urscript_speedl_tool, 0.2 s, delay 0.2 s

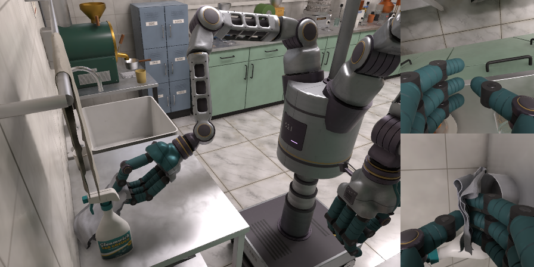R -273 677 748, -82 42 -39, 37 91 19, 2, tips 0 -17 231, 37 10 234, 0 14 234, -37 10 233. L 444 690 555, 0 100 0, 96 0 26, 10, tips 0 21 232, 37 -17 235, 0 -17 234, -37 -18 234. Camera 1695, 0 52 86, 100 0 0

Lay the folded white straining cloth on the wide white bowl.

speedl(in_tool([0.000, 0.057, -0.001, 0.07, -0.01, 0.02]), a=5) # right
rq_move(255) # right
set_thumb([0.000, 0.000, 0.000]) # right
set_index([0.000, 0.000, 0.000]) # right
set_middle([0.000, 0.000, 0.000]) # right
set_ring([0.000, 0.000, 0.000]) # right
speedl(in_tool([0.000, 0.000, 0.000, 0.00, 0.00, 0.00]), a=5) # left
rq_move(242) # left
set_thumb([0.000, 0.000, 0.000]) # left
set_index([0.000, 0.000, 0.000]) # left
set_middle([0.000, 0.000, 0.000]) # left
set_ring([0.000, 0.000, 0.000]) # left
